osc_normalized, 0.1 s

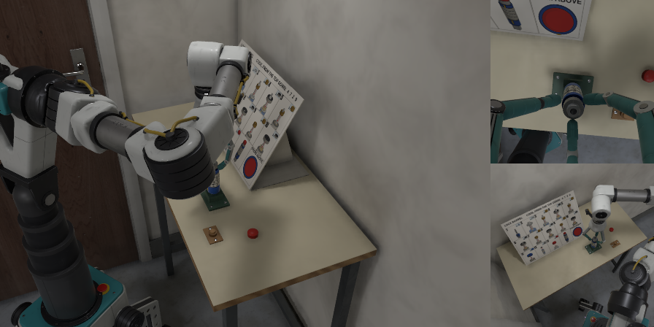R 267 -414 126, 1 -1 -100, -87 -50 0, 34, tips 0 -24 199, 20 12 200, -20 12 200. Base. Camera -524 -985 875, 68 40 -61, 51 -86 0

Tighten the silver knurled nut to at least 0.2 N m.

[-0.002, 0.002, 0.000, -0.004, 0.007, 0.183, 0.61, 0.000, 0.000, 0.000, 0.000, 0.000, 0.000, 0.000, 0.000, 0.000, 0.000, 0.000, 0.000]
